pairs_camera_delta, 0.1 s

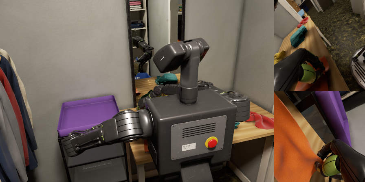R 50 151 1454, 3 68 73, -99 12 -8, 6, tips 16 40 122, 20 61 125, 4 60 125, -13 56 122, -27 58 109. L 95 290 1131, 11 91 41, -96 20 -19, 0, tips 10 -45 122, 24 -50 124, 5 -59 126, -13 -50 122, -28 -52 109. Base. Camera 1580, -6 -92 -40

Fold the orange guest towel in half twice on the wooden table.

R: position x=+9 y=-13 z=-2 rotation rx=-1.3 ry=-0.5 rz=-0.1 grip=-6 thumb thumb_x=+1 thumb_y=+10 thumb_z=-4 index index_x=+0 index_y=-8 index_z=-3 middle middle_x=+0 middle_y=-4 middle_z=-1 ring ring_x=+0 ring_y=+0 ring_z=+0 little little_x=+0 little_y=+0 little_z=+0 | L: position x=+11 y=-13 z=-2 rotation rx=+0.0 ry=+0.5 rz=+0.1 thumb thumb_x=+9 thumb_y=-27 thumb_z=-15 index index_x=-4 index_y=+14 index_z=-7 middle middle_x=+0 middle_y=+11 middle_z=-5 ring ring_x=+0 ring_y=+0 ring_z=+0 little little_x=+0 little_y=+0 little_z=+0 | base forward=+0 left=+0 turn_left=+0.0
